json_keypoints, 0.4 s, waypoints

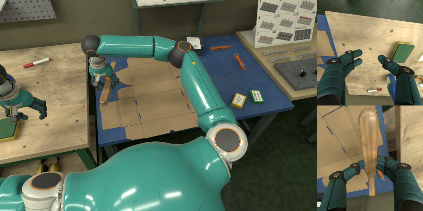R 528 49 982, 16 -5 -99, 33 95 0, 24, tips 0 -20 145, 12 21 146, -12 21 146. L 413 320 1024, 18 0 -98, 1 100 0, 36, tips 0 27 145, 12 -26 147, -12 -26 146. Base. Camera -113 35 1608, 59 -21 -78, -30 -95 3
{"right": {"points": [508.4, 55.9, 1100.0, 520.7, 28.5, 981.8, 535.2, 70.2, 981.8], "thumb": [0.0, -20.3, 144.7], "index": [11.5, 21.0, 146.2], "middle": [-11.5, 21.0, 146.2]}, "left": {"points": [391.9, 319.9, 1142.2, 413.5, 347.9, 1024.2, 412.7, 292.2, 1024.0], "thumb": [0.0, 26.9, 145.1], "index": [11.5, -25.9, 146.5], "middle": [-11.5, -26.0, 146.2]}, "base": [0.0, 0.0, 0.000]}

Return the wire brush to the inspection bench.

{"right": {"points": [508.2, 56.6, 1100.3, 523.0, 36.0, 982.1, 532.6, 63.6, 982.1], "thumb": [0.0, -1.3, 137.7], "index": [11.5, 5.1, 141.0], "middle": [-11.5, 5.2, 141.1]}, "left": {"points": [391.7, 320.6, 1142.1, 413.4, 348.3, 1024.0, 412.6, 292.7, 1023.9], "thumb": [0.0, 26.9, 145.0], "index": [11.5, -25.4, 146.4], "middle": [-11.5, -26.1, 146.1]}, "base": [5.4, 57.3, 0.146]}
